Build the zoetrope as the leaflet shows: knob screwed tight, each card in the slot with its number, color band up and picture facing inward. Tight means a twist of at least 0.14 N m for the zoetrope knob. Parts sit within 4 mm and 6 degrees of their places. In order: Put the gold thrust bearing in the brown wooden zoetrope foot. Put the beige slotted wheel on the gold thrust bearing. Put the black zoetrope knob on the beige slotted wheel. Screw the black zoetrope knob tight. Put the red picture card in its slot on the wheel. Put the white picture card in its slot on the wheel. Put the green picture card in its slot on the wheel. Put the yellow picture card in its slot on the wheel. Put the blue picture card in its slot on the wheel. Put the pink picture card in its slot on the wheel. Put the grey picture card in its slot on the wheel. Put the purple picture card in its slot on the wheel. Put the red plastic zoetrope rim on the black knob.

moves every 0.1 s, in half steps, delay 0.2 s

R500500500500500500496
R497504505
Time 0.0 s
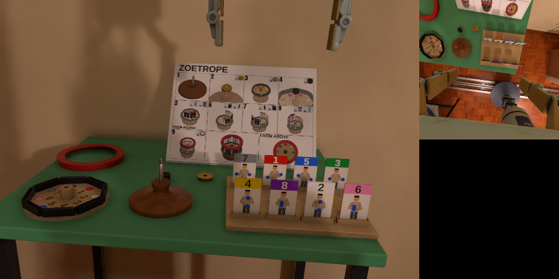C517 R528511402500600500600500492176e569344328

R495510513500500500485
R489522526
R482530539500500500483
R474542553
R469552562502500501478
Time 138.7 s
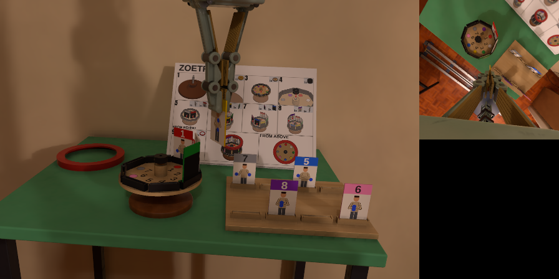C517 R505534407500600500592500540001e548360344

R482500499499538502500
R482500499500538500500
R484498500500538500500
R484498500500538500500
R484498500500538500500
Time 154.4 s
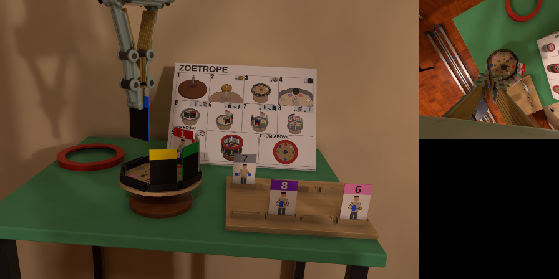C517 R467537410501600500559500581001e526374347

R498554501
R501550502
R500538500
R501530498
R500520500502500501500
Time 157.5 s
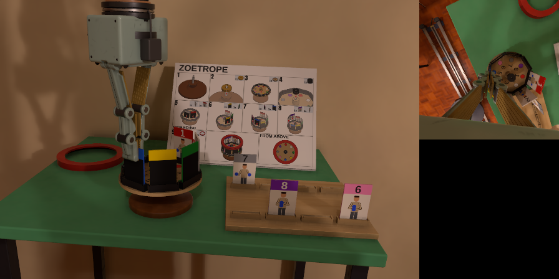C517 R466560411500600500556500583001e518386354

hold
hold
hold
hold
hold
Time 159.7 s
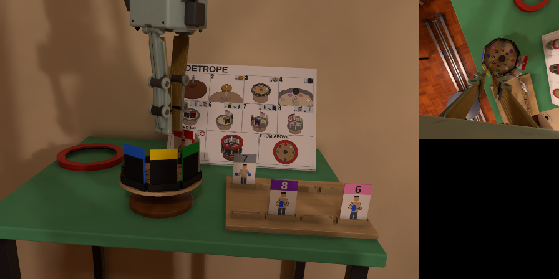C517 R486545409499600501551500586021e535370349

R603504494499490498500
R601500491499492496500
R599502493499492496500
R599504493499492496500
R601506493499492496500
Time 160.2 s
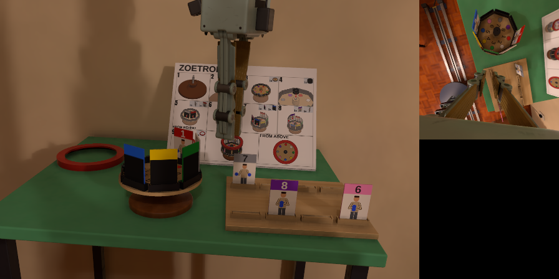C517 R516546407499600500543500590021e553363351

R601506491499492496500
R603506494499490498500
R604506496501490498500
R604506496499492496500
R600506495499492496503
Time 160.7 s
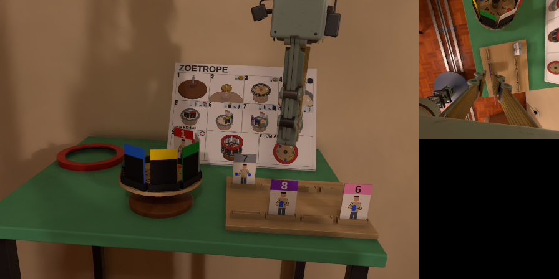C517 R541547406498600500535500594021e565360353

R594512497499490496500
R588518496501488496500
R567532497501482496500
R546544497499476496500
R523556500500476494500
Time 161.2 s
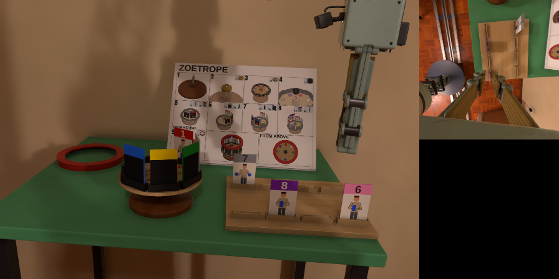C517 R568550405498600500526500596024e581358357

R508562500501478496497
R499558498501486496500
R500552500501492498495
R500542500
R500534500
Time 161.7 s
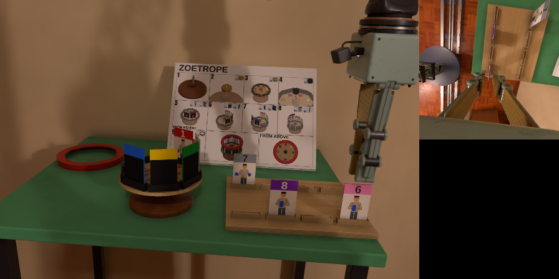C517 R574566404500600499507501600019e581370371

R500522500
R500514500
hold
R500502500
hold
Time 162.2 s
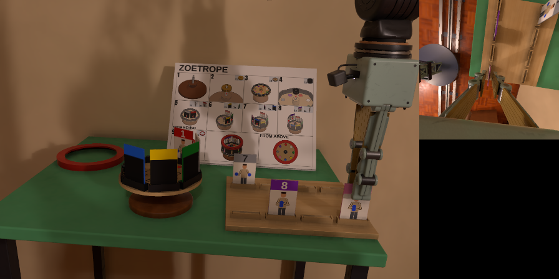C517 R574573404500600500506500600019e580374376

hold
R500500500500500500481
hold
hold
hold
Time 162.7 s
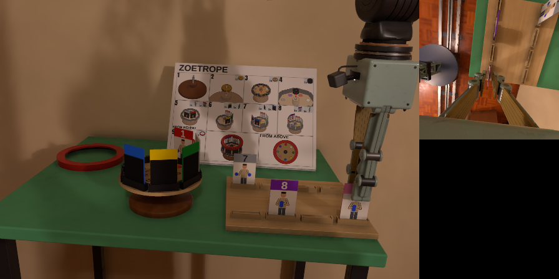C517 R574573404500600500506500600018e581374376

hold
hold
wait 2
R500496500
R500492500
R500482500
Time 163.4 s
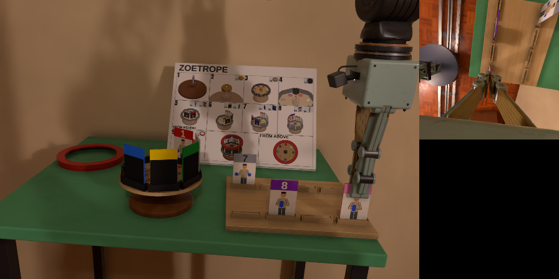C517 R574573404500600500506500600001e581374376

R500474500
R500462500
R500452500
R498436499
R496428501
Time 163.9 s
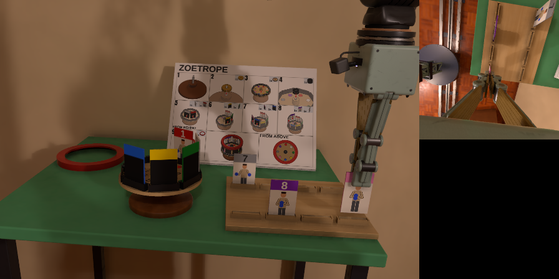C517 R574564404500600500506500600001e582367369

R489422501498494499500
R480422505498488499500
R463426507498482499500
R448432509498474499500
R433444512498466499500
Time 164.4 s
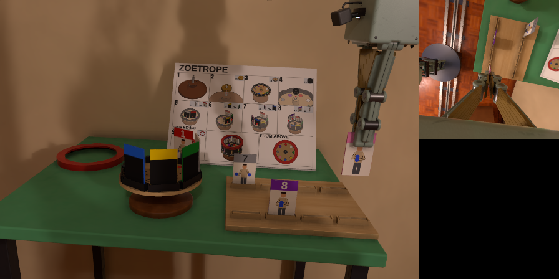C517 R570544405500600501498499600001e583354352

R422458513499464502500
R415476515499462502500
R415488515499462502500
R414496515499462502500
R412498514499462504500
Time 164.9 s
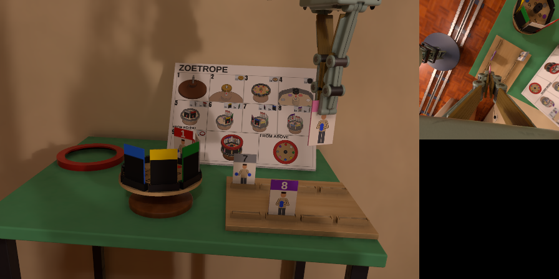C517 R549534408502600500465501593001e573352345

R410500514501460504500
R407502515501460504500
R405502517501462504500
R407502517501462504500
R411502516499462504500
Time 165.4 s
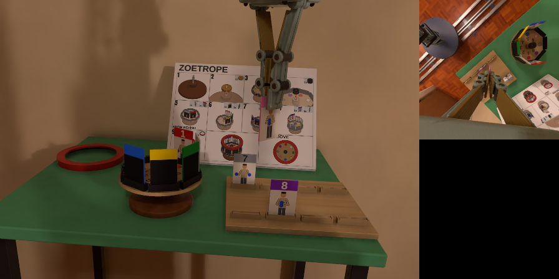C517 R527533412502600500436501577001e562356346

R414500515501462504500
R414502513501462504500
R414502513501462502500
R414500513501462502500
R414500513501462502500
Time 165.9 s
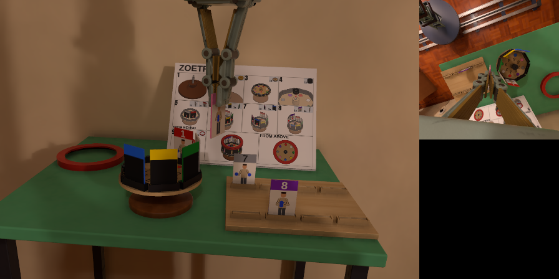C517 R501533416501600500411501546001e546364348

R412502514501462504500
R410504514499462504500
R412504514501462504500
R412502512501462502500
R416502513501464502500
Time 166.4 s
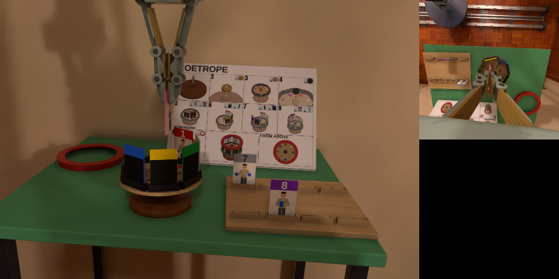C517 R480533419501600499401502514001e536370350

R424510513501466504500
R441522512501474504500
R459536508501482504500
R476550504501490502500
R489556501503496503500
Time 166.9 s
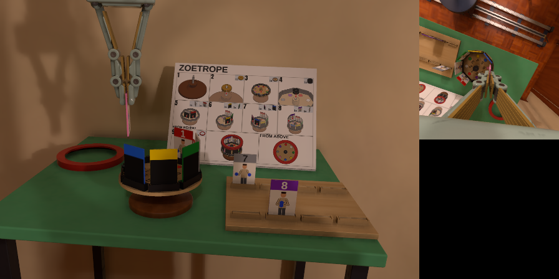C517 R459538422501600499401501483001e522382354

R498556499
R502550501501500502500
R501538502
R502530501
R501518498
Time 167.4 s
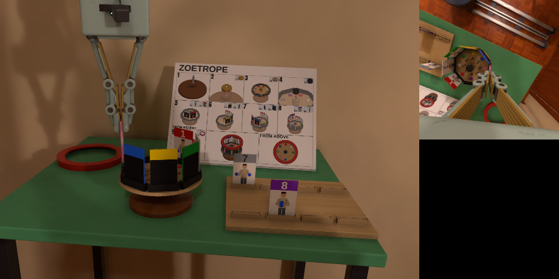C517 R458551423500600500402500481001e518389357

R501510498
hold
hold
hold
hold
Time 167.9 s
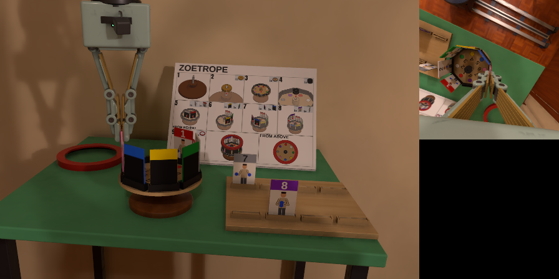C517 R458554422500600500402500481001e517390358

hold
R499502502
R499506502
R499510502
R499512502
R499514502
R500516500
R500514500
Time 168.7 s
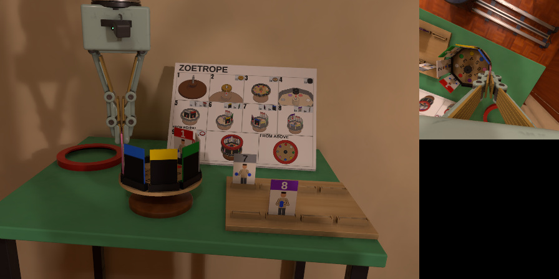C517 R458556423500600500402500481001e516392359

R500512500
R500510500
R501508498
hold
hold
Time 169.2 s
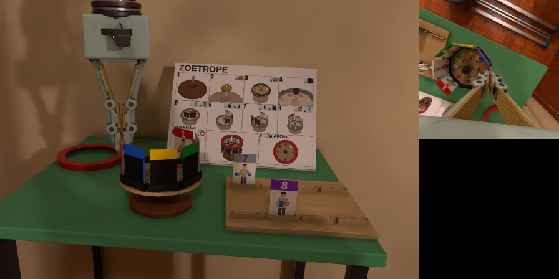C517 R458560423500600500402500481001e515394360

hold
hold
hold
hold
hold
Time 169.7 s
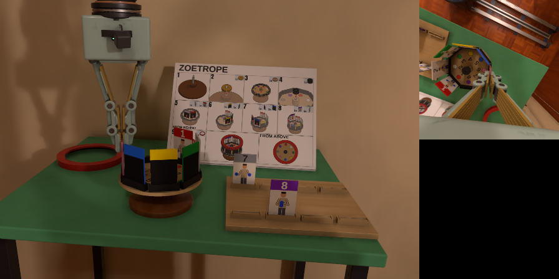C517 R458560423500600500402500481001e515394360

hold
hold
hold
R500500500500500500514
R500500500500500500512
hold
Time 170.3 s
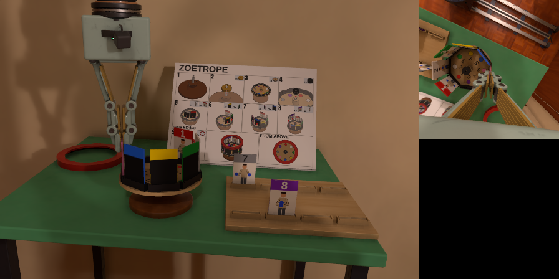C517 R458560423500600500402500481001e515394360

hold
hold
hold
hold
hold
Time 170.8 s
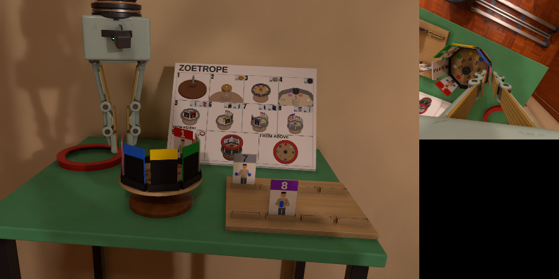C517 R458560423500600500402500481018e515394360

hold
R500494500
R500488500
R500476500
R500464500
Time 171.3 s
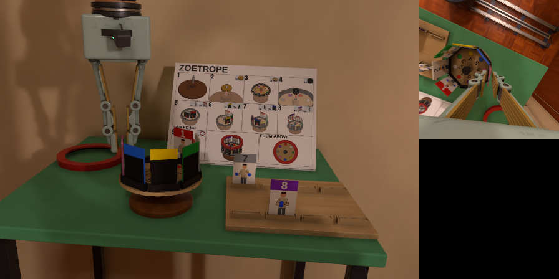C517 R458559423500600500402500481018e516394360

R502454501
R502452501500502500500
R510458503498508499500
R521468506498514499503
R534482511500522500500
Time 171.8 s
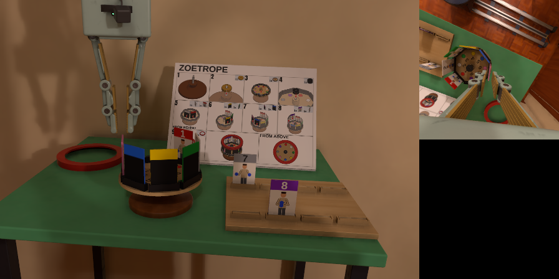C517 R459547423500600500401500484018e520387356

R542490513500530500500
R548498514498534499500
R552504516498536499500
R552504516501536498500
R554504516501536498500
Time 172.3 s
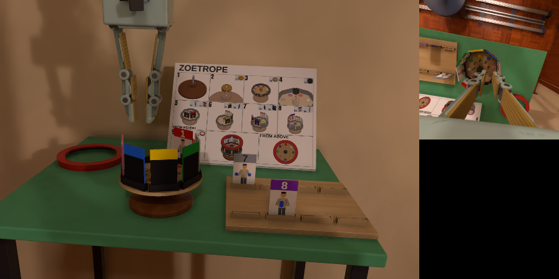C517 R470545427499600500401499511021e527382358

R552504516501536498500
R551504517501536498500
R552504515499536498500
R553506518498538499500
R553504518500538500500
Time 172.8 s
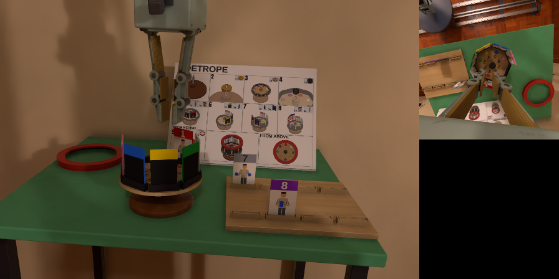C517 R484546431500600500411500545021e534380361

R554502516501536498500
R552502515501536498500
R552502516501536498500
R552504514501536498500
R550504513501536498500
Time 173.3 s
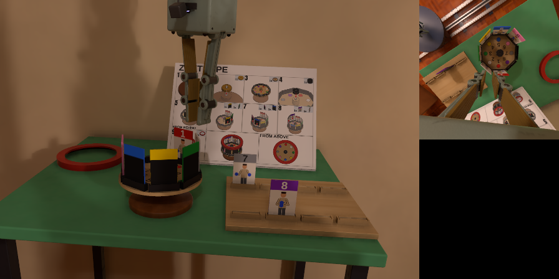C517 R497547435499600500430499571021e541379364

R552504514501536498500
R552504514501536498503
R552506514500538500500
R552506514500538500500
R548512513499536498500
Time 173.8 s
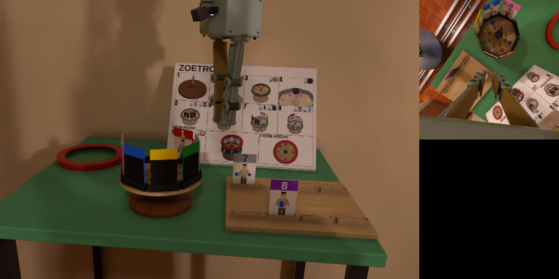C517 R513548439499600500462499592024e551377368

R540520512499536498500
R530536510501534498500
R521548506501532498500
R508556502501528498500
R499560502501520498496
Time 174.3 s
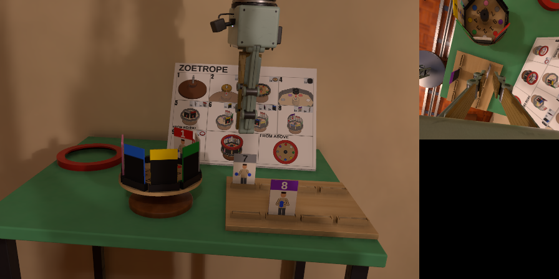C517 R523556442500600499495501600024e555381374

R500552500502512499500
R502548501502506501495
R500538500
R500532500
R501522498
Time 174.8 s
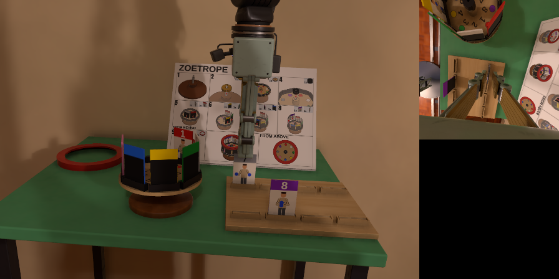C517 R523569442500600499506501600019e552388379

R501514498
hold
hold
hold
R500500500500500500481
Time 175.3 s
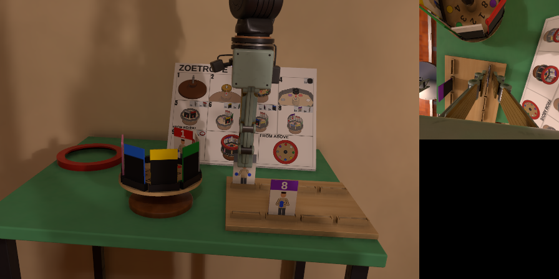C517 R523573442500600500506500600019e551391381

hold
hold
hold
hold
hold
hold
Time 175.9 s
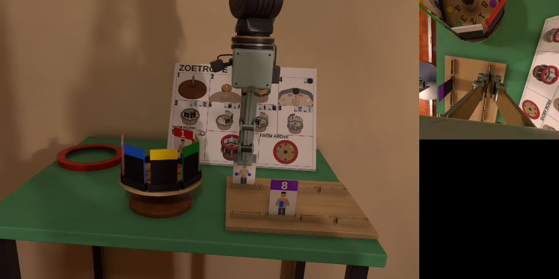C517 R523573442500600500506500600002e551391381

hold
R500496500
R502492501
R502482501
R500474500
R500460500
R500450500
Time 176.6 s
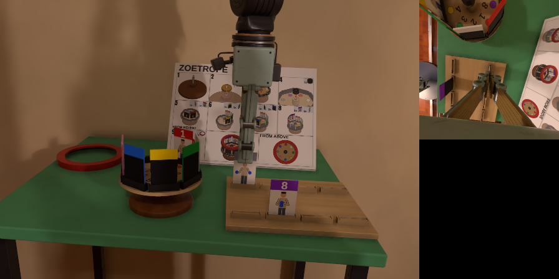C517 R523571442500600500506500600001e552389380

R499436498
R496426499
R490418499498496499500
R484416500498490499500
R471416499499484498500
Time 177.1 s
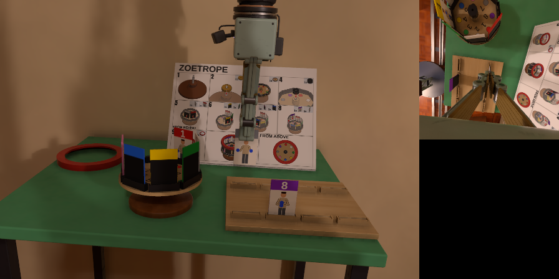C517 R523554442500600501505499600001e555378371

R459422498499478498500
R443440498498472499500
R433462495498466499500
R423484494500464500500
R417496493499462502500
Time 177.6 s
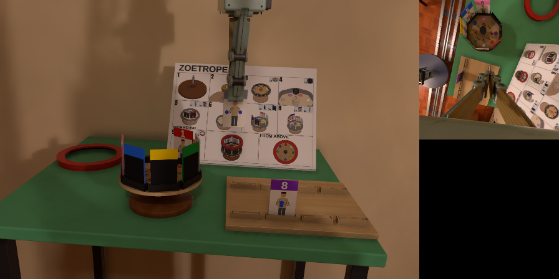C517 R512534441500600500485500599001e552371362

R417500493499462502500
R419500493499462502500
R415502492501462502500
R413504494501462502500
R413504494499462502500
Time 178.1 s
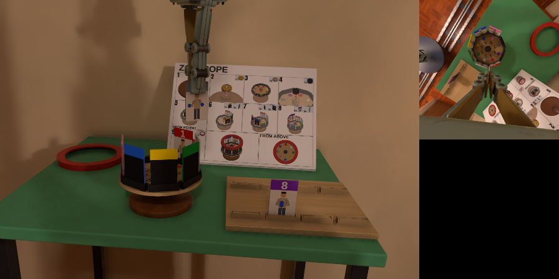C517 R490532439501600500451501587001e539377361

R417502495499462504500
R423504494501464504500
R429508494501468504500
R445520496501474502500
R463538499501482502500
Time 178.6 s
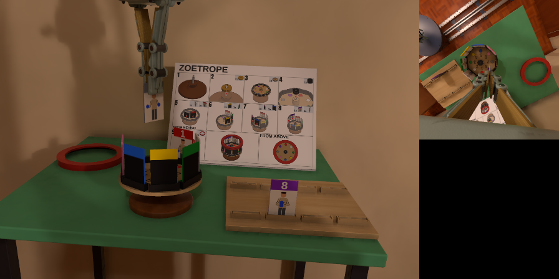C517 R468533438501600500424501565001e527385360

R479552501
R494560500501498502500
R500560500
R501550498
R501538498499500502500
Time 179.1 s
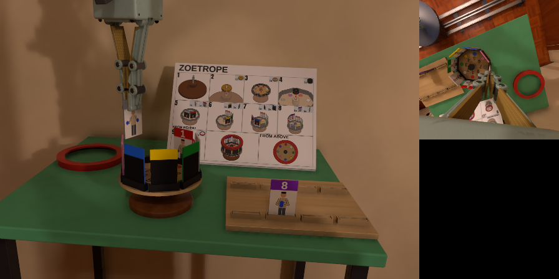C517 R460546437501600500417501556001e521393364

R501528498
R502516501
R502510501
hold
hold
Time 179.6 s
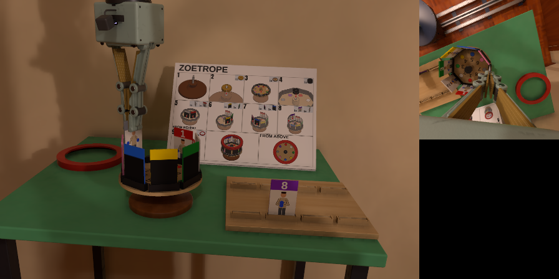C517 R460554437500600500417500555001e520396366

hold
R500502500
R500506500
R500510500
R500512500
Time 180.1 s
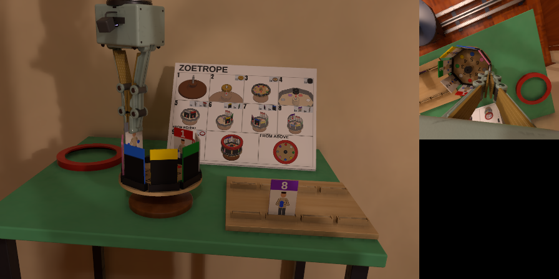C517 R461555437500600500417500556001e519397366

R499514502
R499514502
R500514500
R500512500502500501500
R500510500
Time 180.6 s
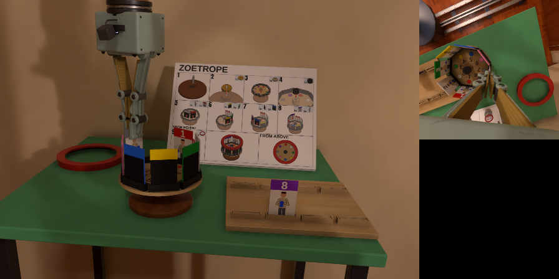C517 R461558437500600500417500556001e519399367

R502506501
R502504501
hold
R500502500
hold
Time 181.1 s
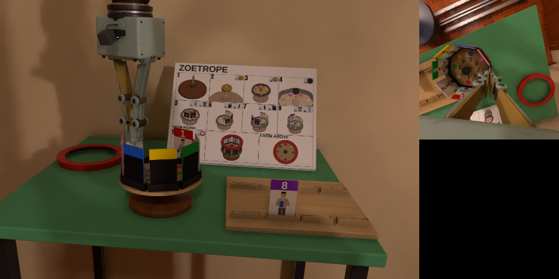C517 R461560437500600500417500556001e518399368

R500502500500500500514
R500502500500500500512
hold
hold
hold
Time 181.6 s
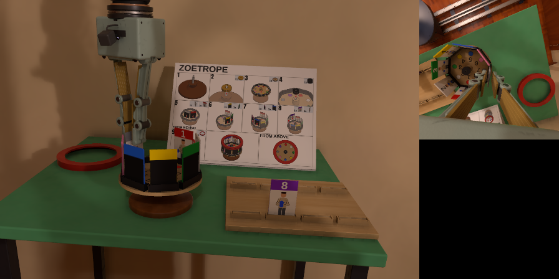C517 R461560437500600500417500556018e518399368

hold
hold
hold
R500494500
R500486500
R500472500
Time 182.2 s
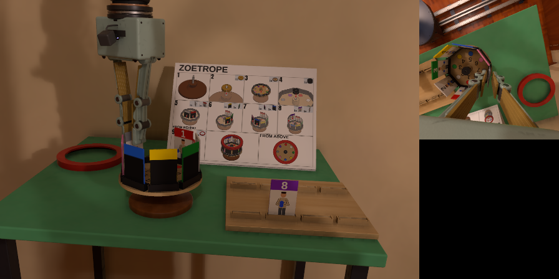C517 R461560437500600500417500556018e518399368

R502462501
R502454499
R505452497500502500503
R519458492498506499500
R539468483498512499500
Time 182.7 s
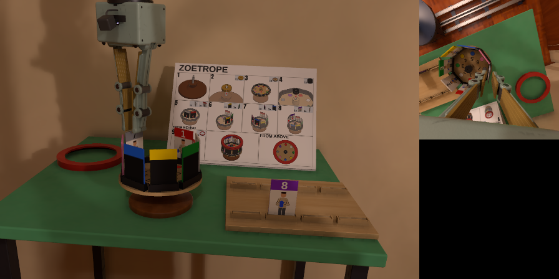C517 R461551437500600501417499556018e521393364

R562484475498518499500
R579492467498524499500
R590500463499526498500
R594504464499528498500
R594504464499528498500
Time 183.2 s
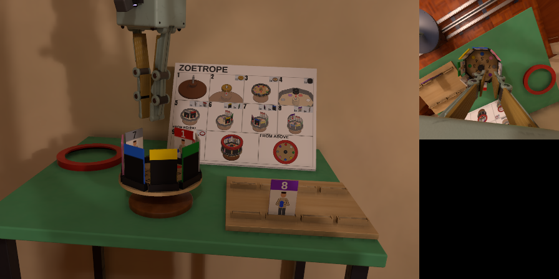C517 R476545431499600501427499568021e532381360

R596504465499528498500
R596506465497528497500
R594508464497528497500
R593510462497530497500
R594506458497530497503
